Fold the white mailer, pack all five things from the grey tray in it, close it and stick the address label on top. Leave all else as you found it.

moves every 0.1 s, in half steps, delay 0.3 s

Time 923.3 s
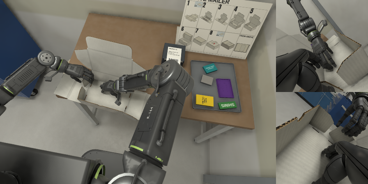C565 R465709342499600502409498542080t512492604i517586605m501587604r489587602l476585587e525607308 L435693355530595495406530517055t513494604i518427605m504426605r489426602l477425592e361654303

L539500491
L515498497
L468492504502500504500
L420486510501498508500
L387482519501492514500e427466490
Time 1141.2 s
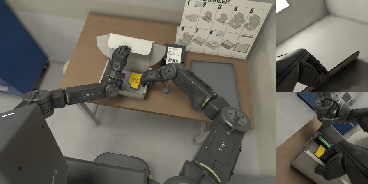C565 R512695348495600502404495529003t514531604i518547605m505548605r489549602l477550592e571632281 L490660377540508591496600493000t513468604i518458605m504456605r490457602l477460591e407652307

L485464466468500512500m503514493e436486498
L484450460460500516500e429480500
L486446461455502519500r501507496l501501500e438472505
L490446465453502521500m501511494e451468511
L494458474462502517500
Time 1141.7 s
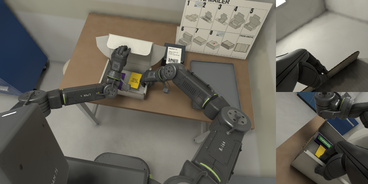C565 R512695348495600501404495529003t514531604i518547605m505548605r489549602l477550592e571632281 L489657373539519590492598483000t512468604i518458605m502457605r490458602l476460591e400651306

L497474482477502512500m500507496r501505498
Lm498505497l500501500
hold
Lm499508496
hold
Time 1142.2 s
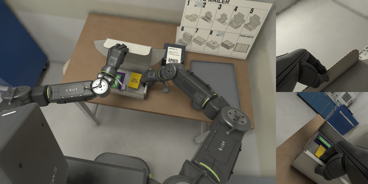C565 R512695348495600501404495529003t514531604i518547605m505548605r489549602l477550592e571632281 L488649368536545581481589459000t513468604i518458605m506458605r490460601l477461591e393646308

Rt504529486i499484493m499489494r501496498l500498500 Lt502472486i498516492m500507496r501504498
Rt501510497i499494498m499496498r500499500l500499500 Lt500490497i499506498m501502499r500501499
Rt500499500i502500500m500501500r500501500l500501500 Lt500501500i500499500m501499500r500499500l500499500
Rt501499500i503501500r500501500 Li500499500m501498500r500499500l500498500
Rt500499500i501502500m501502500r500502500l500502500 Lt500501500i500498500m500498500r500498500l500497500
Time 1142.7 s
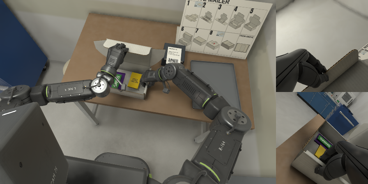C565 R512695348495600501404495529004t513531604i514547605m505548605r490549602l477550592e571632281 L488649367536546581481589458000t513468604i518458605m503458605r490459602l477461592e393646308

Rt500498500i500502500m501502500r500502500l500502500 Lt500501499i500494501m500497500r500497500l500497500
Rt500495499i501505499m501505499r500505500l500506500 Lt500504499i500491500m500493500r500492500l499493500
Rt500490500i500510500m499510500r500509500l500510500 Lt500511499i500484499m500488500r500491500l500487501
Rt500488500i500513500m499512500r500512500l500511500 Lt500514501i500482498m500485500r500483500l499481500
Rt499491500m498508500r500508500l500508499 Lt500511501m499487500l500485500
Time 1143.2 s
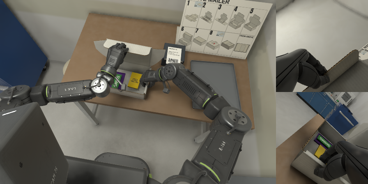C565 R513695348495600501405495530011t513527605i518550606m506551605r489552602l477553592e572632281 L488649367536546581481589458004t513471604i518455606m504454605r490456602l477458592e393646308

Lt500505500i500494500r500490500
Ri500501500 Lt500501500l500495500
hold
Ll500498500
R498492499 L498494493
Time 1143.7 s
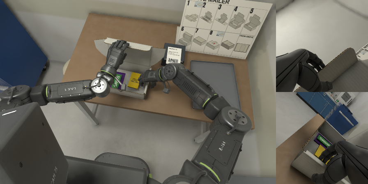C565 R513695348495600501405495530036t513515604i518564605m504563605r489564602l477565591e572632281 L488649367536546581481589458036t513485604i518436605m503437605r489437602l477437592e393646308

R495462496 L491476461496500502500
R494428495499502502500 L479456429493500502500
R500404494497510503500 L458456417485502503500e450480491
R508400494493520505500 L437470430478504505500
R520420496489532506500e529456488 L419488459470506504500
R530442496485540508500 L408500487469508502500
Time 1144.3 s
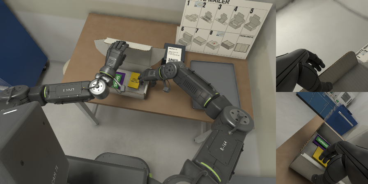C565 R512688348495600501405495530036t513515604i518564605m504563605r489564602l477566591e574628280 L486645361536548580480587456036t513485605i518436605m503436605r489436602l477435592e389645307

R532460496485544508500 L403504506469508500500
R535468496484544510500 L400506515469508497500
R536468494485544511500 L400506515469508497500e406428453
R539468494485544511500 L405506513468508494500e415428451
R541466493485542514500 L410504515467508493500e427428453
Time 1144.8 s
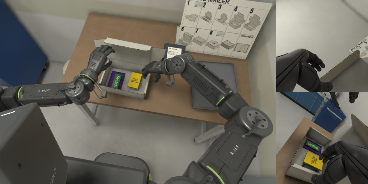C565 R517674347490599495415494553036t513515604i518564605m504563605r489564602l477566591e581621276 L470644355539564566477577440036t513485605i518436605m503436605r489436602l477435592e369635301

R542466494484542515500 L419504520465506491500e443436459
R548466496484540518500 L426502528462506489500e452438464
R554466499485540521500 L429500534464506487500
R556466503485538524500 L435500539463506484500
R556468509486538525500 L439500543463506484500
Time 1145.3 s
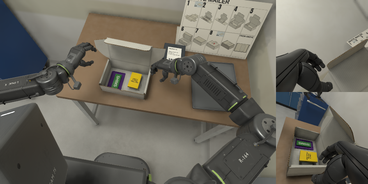C565 R525667346478597489437495577036t513515604i518564605m504563605r489564602l477566591e586617269 L451645358546575547476562425036t513485605i518436605m503436605r489436602l477435592e355621291

R553470512488538526500 L448500545463506484500
R552474516488536529500 L457500550462504483500
R544474522488534529500 L468500549462504483500
R538476530487534531500 L480502551460502482500
R526478541485532532500 L491502556460502482500
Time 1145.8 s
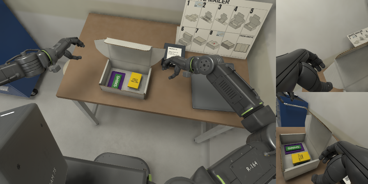C565 R535660348458590488461495592036t513515604i518564605m504563605r489564602l477566591e589616263 L439646365556580524478542412036t513485605i518436605m503436605r489436602l477435592e351611289

R516480556484532534500 L502506562459500480500
R510482580484530534500 L512510571459498478500e553508564
R505486602485528532500 L520518578459496478500
R496486621487526534500e431516602 L526522583459494478500
R488486624488522532500e416510610 L531524577460494479500
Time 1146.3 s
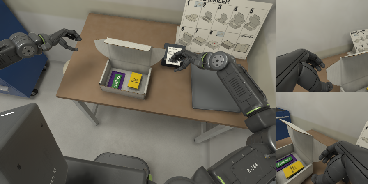C565 R541655357436577491485499599036t513515604i518564605m504563605r489564602l477566591e587618266 L436647377566575501481518404036t513485605i518436605m503436605r489436602l477435592e357608298

R487488592492516522500e430504585 L525518553471496485500
hold
hold
R498496496502502501500
hold
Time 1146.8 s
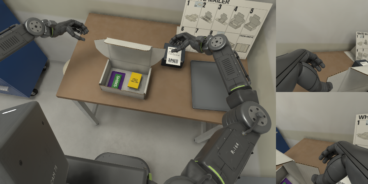C565 R540653380421561495499507600036t513515604i518564605m504563605r489564602l477566591e574620284 L441651392576562484484494401036t513485605i518436605m503436605r489436602l477435592e370613310

L501500498
hold
hold
hold
L501496496
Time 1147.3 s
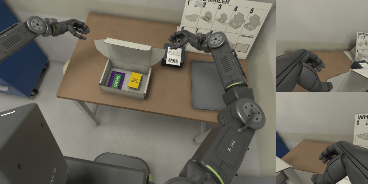C565 R539652380420560496500507600036t513515604i518564605m504563605r489564602l477566591e574620284 L442651392577562484484493401036t513485605i518436605m503436605r489436602l477435592e371613310

hold
L503498497
R498498499
hold
hold
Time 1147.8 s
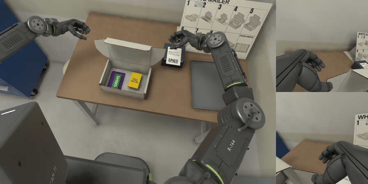C565 R539652380420560496500507600036t513515604i518564605m504563605r489564602l477566591e574620284 L442651392577562484484493401036t513485605i518436605m503436605r489436602l477435592e371613310

hold
R481514489500502500500 L528518498501500498500
R462532483500504500500 L554538499
R450542481 L568548495501502498500
R452542485 L562544490
R453536491 L551538486
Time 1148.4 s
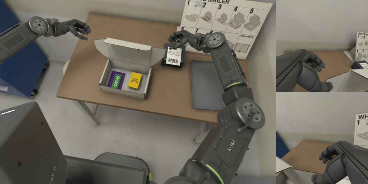C565 R537654379420560497501507600036t513515604i518564605m504563605r489564602l477566591e575621283 L445654392577562484484493401036t513485605i518436605m503436605r489436602l477435592e373614311

R454532495 L540532484
R464520498 L526520488
hold
hold
hold
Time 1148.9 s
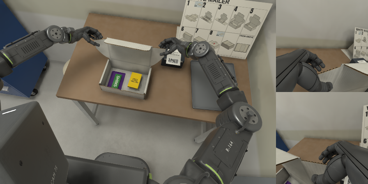C565 R527662378420560497502507600036t513515604i518564605m504563605r489564602l477566591e574625282 L456662391577561483484494402036t513485605i518436605m503436605r489436602l477435592e378618314

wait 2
Rt500505500i500495500m500495500r500495500l500493500 Lt500495500i500505500m500505500r500505500l500504500
hold
Rt500505500i500495500m500495500r500495500l500494500 Lt500495500i500504500m500505500r500504500l500504500
Rt500504500i500495500m500495500r500495500l500495500 Lt500495500i500504500m500505500r500504500l500505500
Rt500504500i500495500m500495500r500495500l500495500 Lt500496500i500504500m500505500r500504500l500505500
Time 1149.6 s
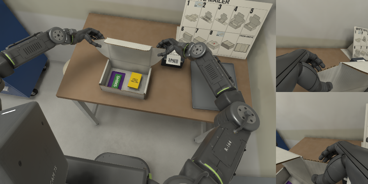C565 R526662378420560497502507600031t513517604i518561605m504561605r489562602l477562591e573625282 L456662390577561483484494402031t513483605i518439605m503439605r489439602l477437592e378618314

Rt500504500i500495500m500495500r500495500l500495500 Lt500496500i500504500m500505500r500504500l500505500
Rt500504500i500495500m500495500r500495500l500496500 Lt500496500i500504500m500505500r500504500l500506500
Rt500504500i500494500m500495500r500495500l500496500 Lt500496500i500504500m500505500r500504500l500506500
Rt500504500i500494500m500495500r500494500l500496500 Lt499495500i500505500m500505500r500504500l500506500
Rt500504500i500494500m500495500r500494500l500496500 Lt499495500i500505500m500506500r500504500l500506500
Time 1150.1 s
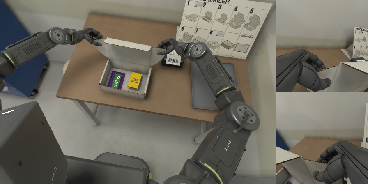C565 R526662378420560497502507600017t513523604i518553605m504553605r489554602l477554591e573625282 L456662390577561483484494402017t513476605i518445605m503446605r489445602l477444592e378618314

Rt500504500i500494500m500495500r500494500l500496500 Lt500495500i500505500m500506500r500504500l500506500
Rt500504500i500495500m500495500r500494500l500496500 Lt500495500i500505500m500506500r500504500l500505500
Rt500505500i500496499m500496500l500496500 Lt500495500i500505500m500501499r500504500
Rt500504499i500497499m500500499r501498499l500493500 Lt500499500i500505500r500505500
Rt501509497i499496498m500500499r501497499 Lt501494498i500502499m500504499r500507500l501502499
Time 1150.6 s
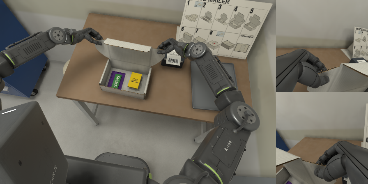C565 R526662378420560497502507600003t513529605i518545606m504545605r489545603l477548591e573625282 L456662391577561483484494402003t513469605i518452605m503454606r489452602l476454592e378618314

Rt501514494i499495497m500499498r501497499l501498500 Lt501489495i500504497m501506498r500504500
Rt502515494r500498499l501499500 Lt502485494i499506496
Rt502516495i500494498m500497500r500498499 Lr501503499
Rm500497500
Rt501515495 Li500504498
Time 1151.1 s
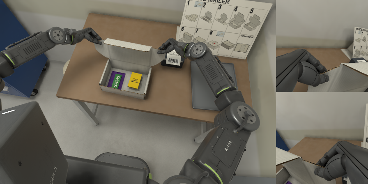C565 R526662378420560497502507600000t513529604i517540605m504543604r490542602l477542592e573625282 L456662391577561483484494402000t513468605i518456606m504456606r489457603l477457591e378619314

hold
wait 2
Le505524497
Le508546491
Le512562486
R498498496 Lt501486495r501504498e516566485
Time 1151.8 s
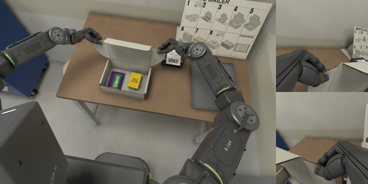C565 R526662378420560497502507600000t513530605i518541605m504542605r489542602l477542592e573625282 L456662391577562483483494402000t513467604i517456604m504456605r489457603l477457591e378619314

Le523570483
Le530572484
Le536572483
Le543570484
Rm500497498l501499499 Le551570483
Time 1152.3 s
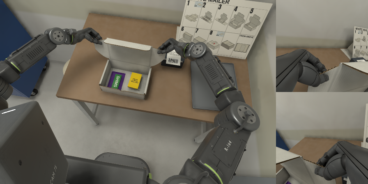C565 R527662378420560497502507600000t513530605i518541605m504542605r490542602l477542592e573625282 L456662390577562483483494402000t513467604i517456604m504456605r490457603l477457591e381632310

Le561566484
R499498492500510497500 L500500494500494500500e550556482
R499498486498524496500 L498500490500484500500e524542478
R498498477498538496500 L495498488500478503500i500503499r500504498
R495496475500546494500e540426479 L495496488500476503500
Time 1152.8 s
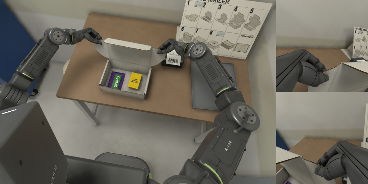C565 R526662378420560497502507600000t513530605i518541605m503542604r490542602l477542592e574625282 L456662391577562483483494402000t513467604i517456604m504456605r490457603l477457591e390646306

R495498472500544497500t501514495l499500500e529422491 L496498489500476503500
R491498474500538500500e519440493 L498500490500480500500
R490498475499534502500e513492485 L499498492500482500500
R490498475498538499500e508536478 L498498490500480500500r501505497
R488496477498544499500 L500498487499476502500t502486495i500502500
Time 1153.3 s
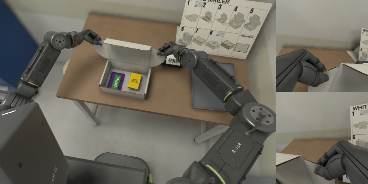C565 R526662375425563518529507595000t513530605i518541605m503542604r490542602l477542592e581613278 L456662389578563495498494400000t513468605i518456604m504456605r489457603l477456592e388650302

R489496480498548499500 L502498483496472502500
R487496481497550500500 L501500480496466502500
R484496481497550503500 L504500477496462499500i500502499
R481498479499548504500m501496498r500499500l501500500 L507500474497458497500
R477498478500548506500 L510500467497456495500l501501500
